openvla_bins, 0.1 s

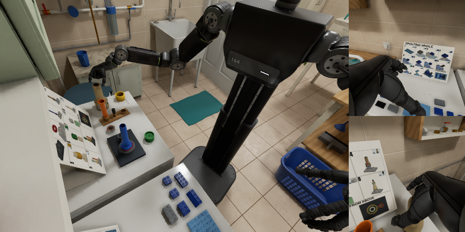R -405 -175 862, -25 96 14, -95 -27 15, 42, tips 12 2 105, 13 76 105, 5 36 62, -8 34 55, -18 33 50. L 261 155 335, -66 32 68, 38 -64 66, 81, tips 13 10 103, 18 -89 104, 3 -90 105, -11 -90 102, -24 -88 86. Base. Camera 1581, 9 -69 -71

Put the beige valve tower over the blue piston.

123 126 134 127 129 129 132 128 128 128 128 128 128 128 128 128 128 128 128 128 128 128 128 128 128 128 128 128 255 128 128 128 128 128 128 128 128 128 128 128 128 128 128 128 128 128 128
